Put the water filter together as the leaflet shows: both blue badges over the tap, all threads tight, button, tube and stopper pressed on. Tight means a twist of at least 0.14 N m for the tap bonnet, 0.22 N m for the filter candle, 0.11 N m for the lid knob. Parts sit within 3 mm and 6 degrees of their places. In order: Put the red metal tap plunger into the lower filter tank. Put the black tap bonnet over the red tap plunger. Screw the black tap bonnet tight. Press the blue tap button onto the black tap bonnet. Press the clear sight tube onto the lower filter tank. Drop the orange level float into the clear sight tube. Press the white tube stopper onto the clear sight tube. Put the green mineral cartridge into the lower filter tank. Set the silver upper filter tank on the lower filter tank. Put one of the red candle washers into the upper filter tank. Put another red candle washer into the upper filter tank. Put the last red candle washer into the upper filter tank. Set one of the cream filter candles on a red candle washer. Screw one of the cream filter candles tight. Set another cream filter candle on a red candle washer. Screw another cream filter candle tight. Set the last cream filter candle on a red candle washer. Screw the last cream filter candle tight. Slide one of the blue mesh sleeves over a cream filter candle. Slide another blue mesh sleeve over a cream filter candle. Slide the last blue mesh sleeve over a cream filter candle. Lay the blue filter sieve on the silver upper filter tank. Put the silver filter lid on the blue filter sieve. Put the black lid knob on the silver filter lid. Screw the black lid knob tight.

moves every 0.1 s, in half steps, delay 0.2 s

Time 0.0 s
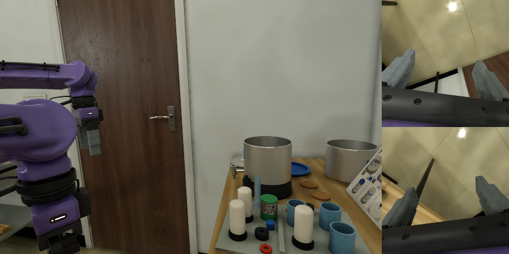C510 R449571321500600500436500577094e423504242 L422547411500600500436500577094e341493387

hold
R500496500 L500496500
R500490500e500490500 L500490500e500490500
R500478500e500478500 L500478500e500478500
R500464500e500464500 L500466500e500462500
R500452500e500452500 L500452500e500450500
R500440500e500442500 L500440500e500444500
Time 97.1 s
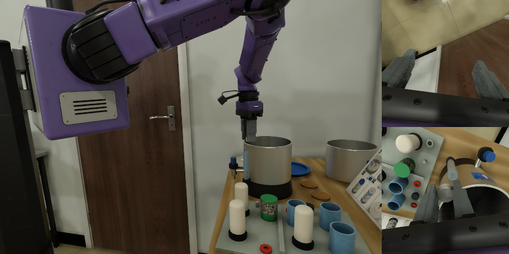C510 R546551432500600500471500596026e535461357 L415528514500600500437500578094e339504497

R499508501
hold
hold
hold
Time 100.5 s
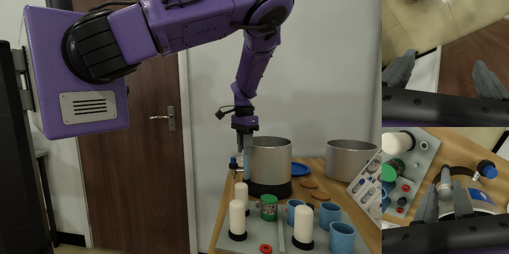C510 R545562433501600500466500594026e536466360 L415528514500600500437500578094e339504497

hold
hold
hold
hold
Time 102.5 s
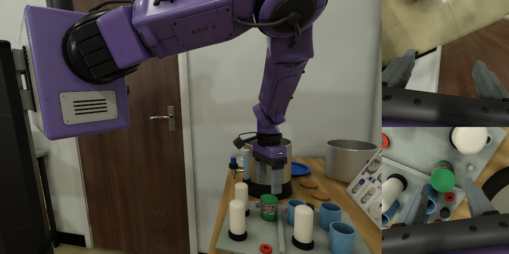C510 R554581398500600500474500597061e536474335 L416528514500600500437500578094e339504497

hold
hold
hold
R500520497500502500500
R500538497
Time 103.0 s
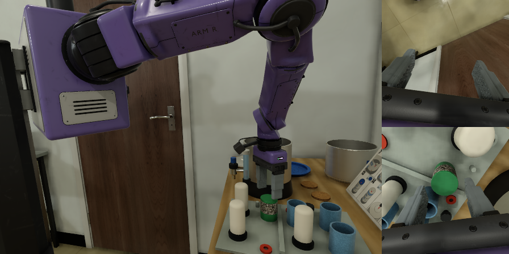C510 R554582398500600500474500597061e536474335 L416528514500600500437500578094e339504497

R500548497
R500546500
R500530500
hold
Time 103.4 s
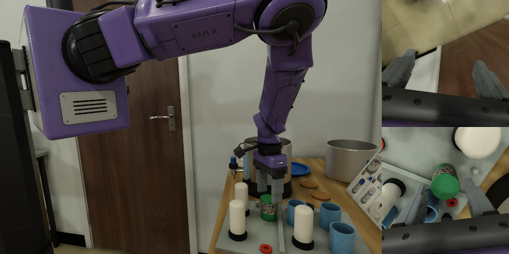C510 R554587398500600500475500597061e537477337 L416528514500600500437500578094e339504497

hold
hold
hold
R500502500500500500483
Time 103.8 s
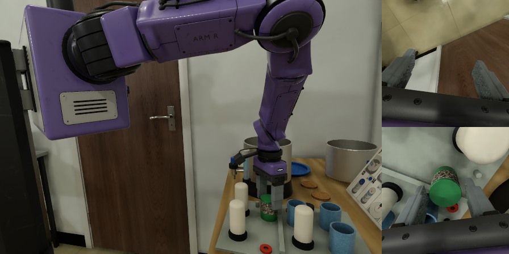C510 R553590398500600500475500597061e537478338 L416528514500600500437500578094e339504497

hold
hold
R500500500500500500496
hold
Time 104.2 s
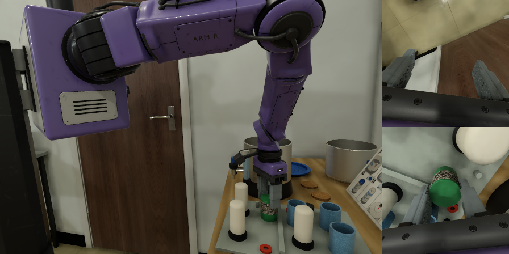C510 R554590398500600500475500597047e537478338 L416528514500600500437500578094e339504497

hold
R500470500
R500438500
R494392506500496500500
R483360511500492500500
R456344526500482500500
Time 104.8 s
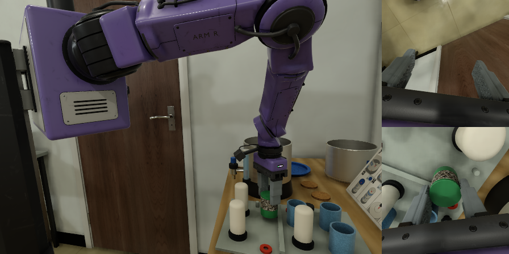C510 R554583398500600500475500597047e536474335 L416528514500600500437500578094e339504497

R430342543500472500500
R403354559500460500500
R386366570497454500500
R372380578497448500500
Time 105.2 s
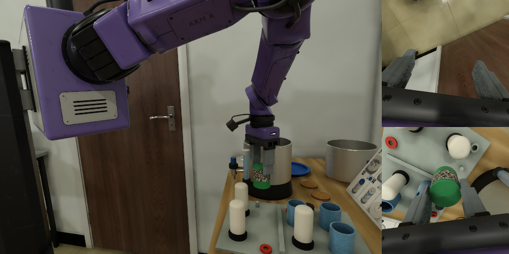C510 R546560403501600501464499593047e533464330 L416528514500600500437500578094e339504497

R365392582497444500500
R361408584499442501500
R366424581500444500500
R385450568501452501500
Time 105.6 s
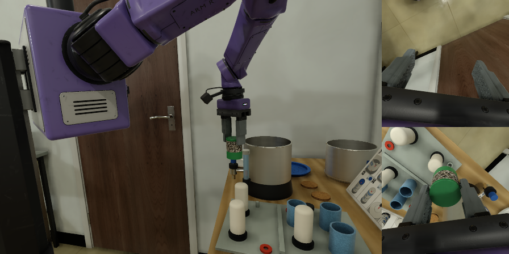C510 R526543415501600500439501580047e531454338 L416528514500600500437500578094e339504497

R409474553501462501500
R443490533
R470498518
hold
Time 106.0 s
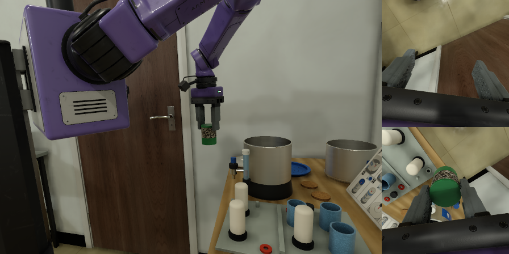C510 R511537424501600500423500564047e530449349 L416528514500600500437500578094e339504497

hold
R497498500500498500500
hold
hold
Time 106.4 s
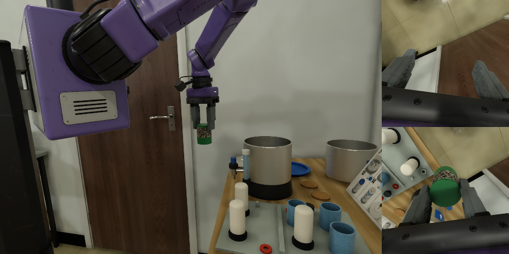C510 R510537425500600501422500563047e530449350 L416528514500600500437500578094e339504497

R500500500 B500500499
B500500489
B500500472
B500500454
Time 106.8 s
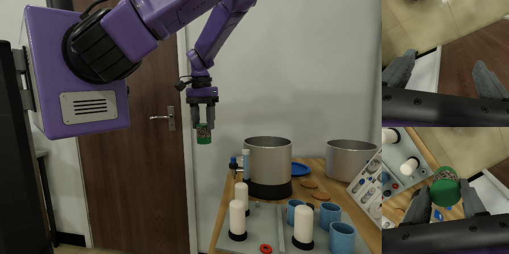C510 R510537424500600500422500563047e530449349 L416528514500600500437500578094e340504498

R501498496 L504498499 B500500448
R503498494 B500500454
R500498497 B500500472
L497500500 B504500490
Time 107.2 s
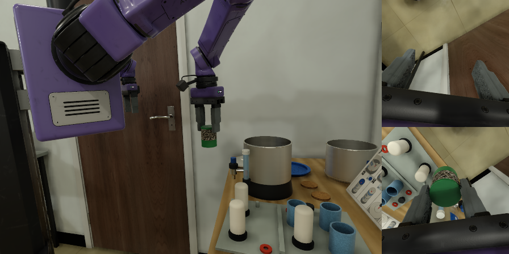C510 R514537411500600501431500572047e524449335 L433528513500600500448500585094e355503506

R496498504 L494502503 B513500501
B526500502
R506502506 B540500500
B552500499
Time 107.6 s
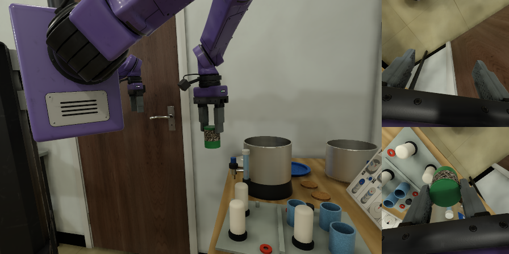C510 R516536412501600501432500573047e527449335 L437528514501600500449500586094e360504509

B561500499
B567500499
B570500499
B570500500
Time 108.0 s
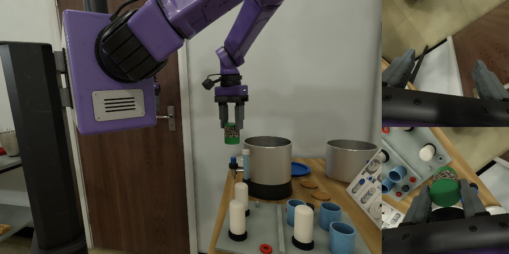C510 R538537424500600501432500574047e546449347 L458528526500600500449500586094e380504521

B566500500
B560500500
B551500499
B540500500
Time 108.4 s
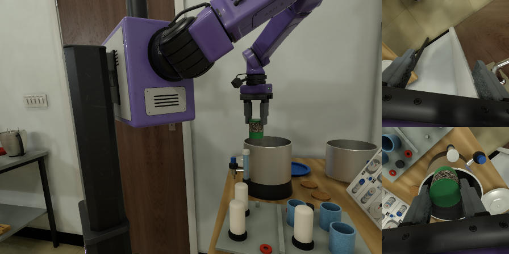C510 R561537437500600500432500574047e569449360 L481529540500600500449500586094e403504534

B527500500
hold
hold
hold
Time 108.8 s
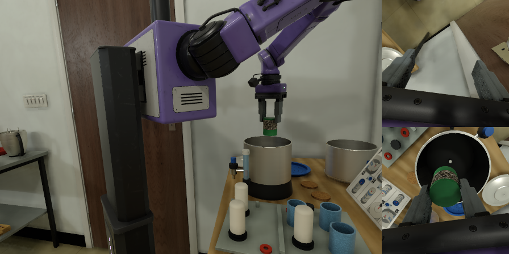C510 R571537443500600500432500574047e579449366 L492529546499600500450500586094e413504540

hold
hold
hold
hold
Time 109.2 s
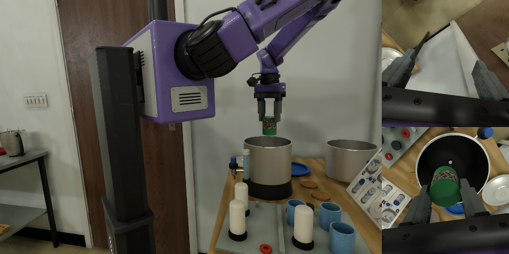C510 R570537443501600501432500574047e579449366 L491528545500600500450500586094e413504540

hold
hold
R494518508500496500500
R494536520500494500500
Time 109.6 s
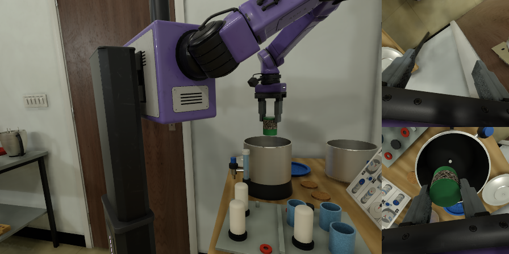C510 R570537443500600500432500574047e579449366 L491528545500600500449500586094e413504540

R494550525500492500500
R494548525500494500500
R494534517
R496520507500498500500
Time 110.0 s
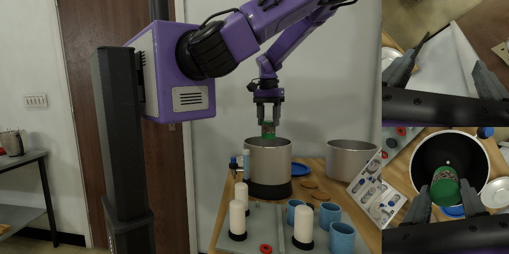C510 R570543446500600500430500571047e581451371 L491528546500600500449500586094e413504540

hold
hold
hold
hold
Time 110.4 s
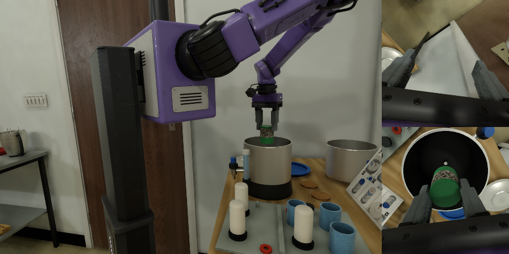C510 R569546447500600500429500571047e582452373 L491528545500600500449500586094e413504540

R499512501
R499526501
R501548501
R501564501
R501580501
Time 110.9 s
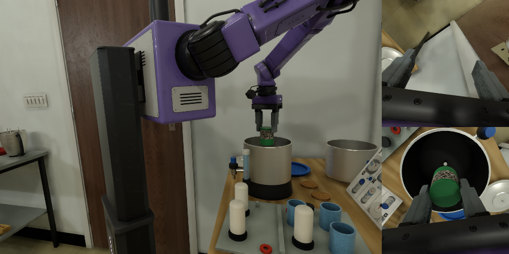C510 R569549447500600500429500571047e582454374 L491528546500600500449500586094e413504540

R501588501
R501592501
R500592500
R499580499
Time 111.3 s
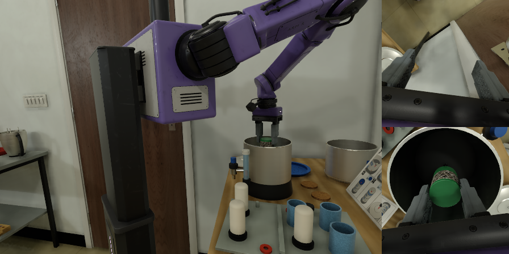C510 R569561447500600500429500571047e585460379 L491528546500600500449500586094e413504540

R499566499
R499546499
R500534500
R500526500
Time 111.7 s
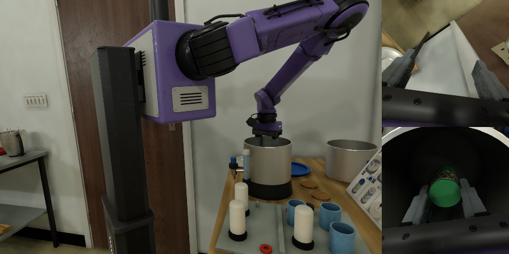C510 R569573447500600500429500571047e586466383 L491528546500600500449500586094e413504540

R500522500
R500520500
R500518500
hold
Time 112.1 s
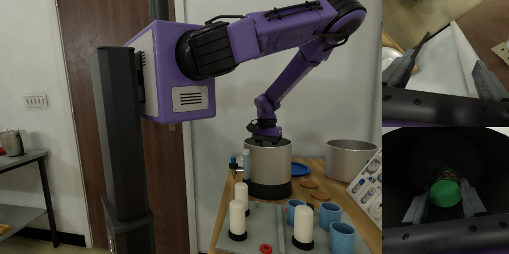C510 R569577447500600500429500571047e587468385 L491528546500600500449500586094e413504540

hold
hold
R499500499
hold
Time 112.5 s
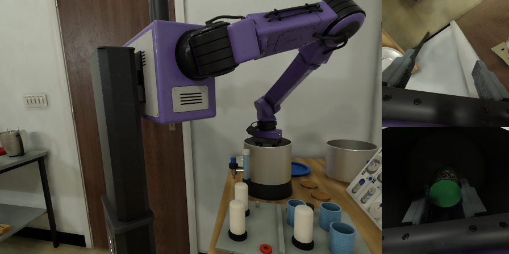C510 R569578447500600500429500571047e587469385 L491528546500600500449500586094e413504540

hold
R500500500500500500515
R500500500500500500510
hold
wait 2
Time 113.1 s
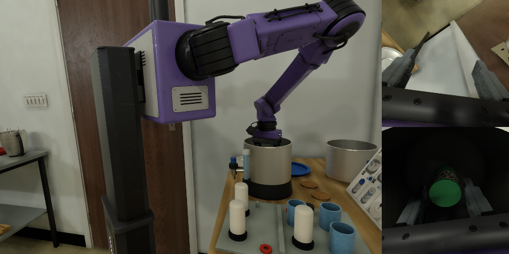C510 R569578447500600500429500571057e587469385 L491528546500600500449500586094e413504540

hold
R500470500
R503436500
R513390502500508500500
R528364500500520500500
R566362505500548500500
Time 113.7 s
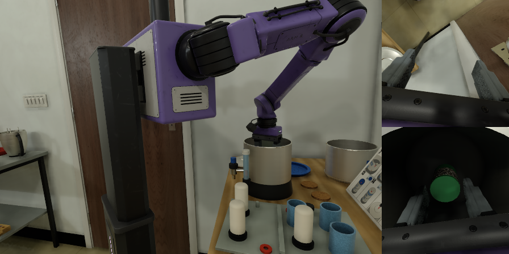C510 R570571447500600500430500571057e586465383 L491528546500600500449500586094e413504540

R607378507500578500473
R644412510499604501500
R667444510500620503500
R678474510500626503500
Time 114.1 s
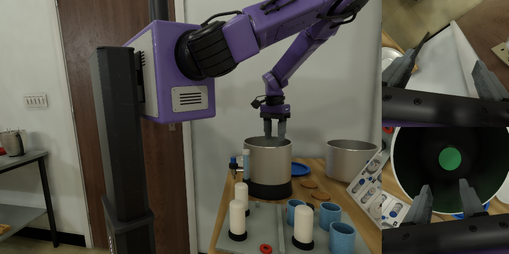C510 R582552448501600500456500590030e584457374 L491528545500600500449500586094e413504540

R681494510500628500500
R681510510499628499500
R680524509499628499500
R675536510500626497500
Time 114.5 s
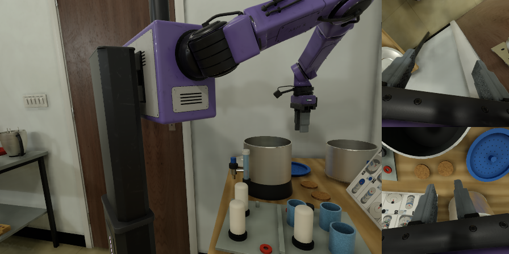C510 R609549450499600500520501598030e585461377 L491528546500600500449500586094e413504540

R665544509500618497500
R634548508500598497500
R602546507500572497500
R559534503501544496500
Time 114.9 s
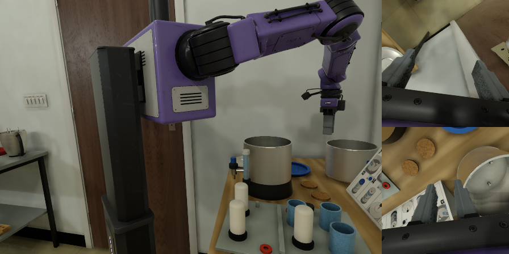C510 R634555452499600499574502567030e587472389 L491528546500600500449500586094e413504540

R530520502
hold
hold
hold
